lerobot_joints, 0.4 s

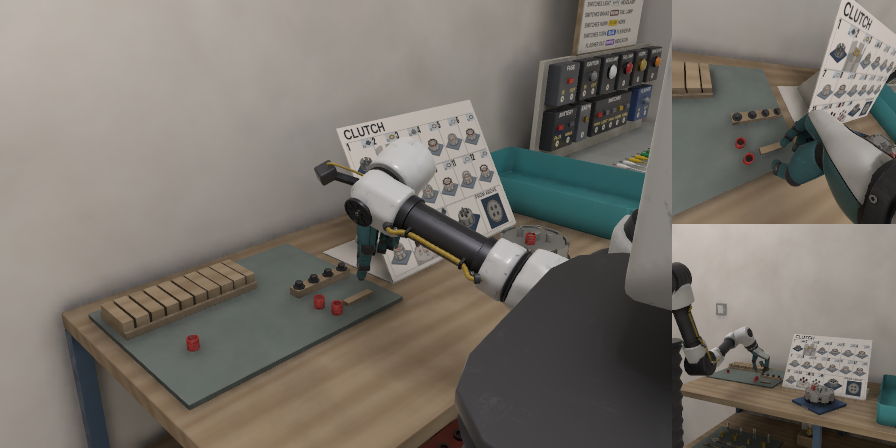R joints 15 6 92 -17 -77 56, 514 -329 87, 13 13 -98, 60 -80 -3, 13, tips 15 27 124, 15 67 125, 7 44 74, -10 40 66, -22 39 60. Torso joints 439. Base. Camera 19 395 512, 56 -74 -37, -80 -60 -1
{"j1.pos": 14.5, "j2.pos": 6.2, "j3.pos": 91.9, "j4.pos": -17.0, "j5.pos": -77.5, "j6.pos": 56.4, "grip.pos": 13, "thumb_x.pos": 15.3, "thumb_y.pos": 27.4, "thumb_z.pos": 123.7, "index_x.pos": 14.9, "index_y.pos": 66.7, "index_z.pos": 125.2, "middle_x.pos": 6.6, "middle_y.pos": 43.7, "middle_z.pos": 74.4, "ring_x.pos": -9.9, "ring_y.pos": 40.2, "ring_z.pos": 66.0, "little_x.pos": -21.5, "little_y.pos": 38.8, "little_z.pos": 59.7, "t1.pos": 438.6, "forward.pos": 0.0, "left.pos": 0.0, "turn_left.pos": 0.0}

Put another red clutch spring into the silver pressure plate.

{"j1.pos": 15.9, "j2.pos": 2.7, "j3.pos": 85.2, "j4.pos": -19.2, "j5.pos": -69.5, "j6.pos": 52.9, "grip.pos": 13, "thumb_x.pos": 15.5, "thumb_y.pos": 27.2, "thumb_z.pos": 123.7, "index_x.pos": 14.9, "index_y.pos": 65.5, "index_z.pos": 125.0, "middle_x.pos": 6.5, "middle_y.pos": 43.8, "middle_z.pos": 74.5, "ring_x.pos": -9.9, "ring_y.pos": 40.3, "ring_z.pos": 66.1, "little_x.pos": -21.3, "little_y.pos": 38.8, "little_z.pos": 59.8, "t1.pos": 438.6, "forward.pos": 0.0, "left.pos": 0.0, "turn_left.pos": 0.0}
